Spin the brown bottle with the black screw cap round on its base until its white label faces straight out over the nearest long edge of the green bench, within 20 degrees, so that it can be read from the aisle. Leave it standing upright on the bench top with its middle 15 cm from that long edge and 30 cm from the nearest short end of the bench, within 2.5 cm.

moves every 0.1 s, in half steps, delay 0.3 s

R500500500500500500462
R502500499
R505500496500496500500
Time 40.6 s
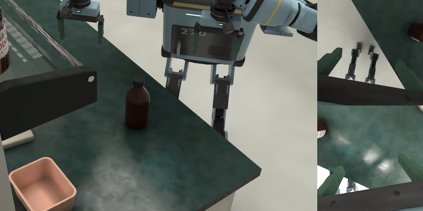C540 R456705577500600500401500512110e432655650 L559696555500600500401500512110e631668560

R512500489498492501500
R518498484497490500500
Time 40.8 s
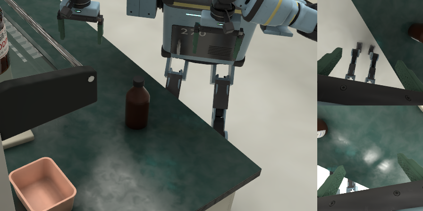C540 R456705577500600500401500512093e432655650 L559696555500600500401500512110e631668560

R525498480497484500500
R530498473496480501500
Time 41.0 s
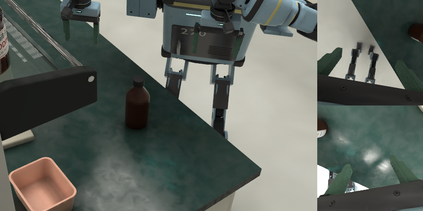C540 R458705576500600500400500509072e432654649 L559696555500600500401500512110e631668560

R537500469494474499500
R543500464494470499500
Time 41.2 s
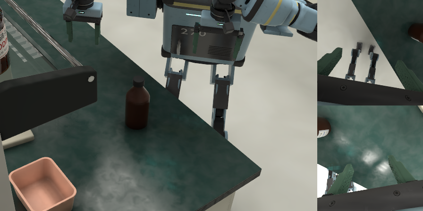C540 R460705574500600499400500504072e433653647 L559696555500600500401500512110e631668560

R546498462492468499500
R550498459492464499500
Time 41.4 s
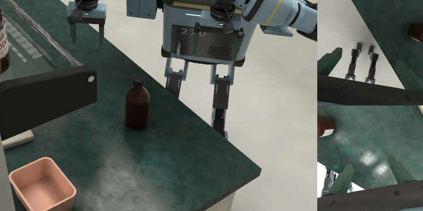C540 R464705571500600497400500495072e435651644 L559696555500600500401500512110e631668560

R550498459493462497500
R548500461492462496500
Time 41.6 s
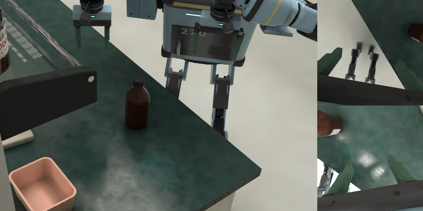C540 R469705567501600494401500483072e437649640 L559696555500600500401500512110e631668560

R543502464492464496500
R540504466492464496500
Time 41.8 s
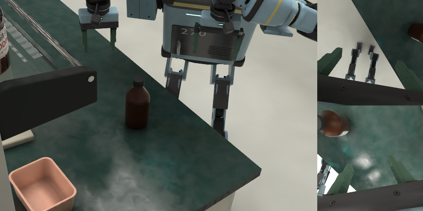C540 R474705562502600492405500469072e439648636 L559696555500600500401500512110e631668560

R538504468492462496500
R538504470492462496500
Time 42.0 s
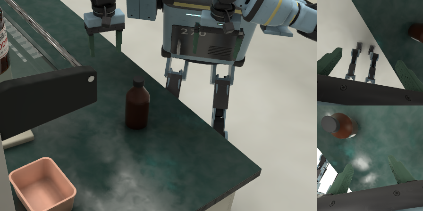C540 R479705558505599490410500456072e440648632 L559696555500600500401500512110e631668560

R537504473494464495500
R534504475494464495500
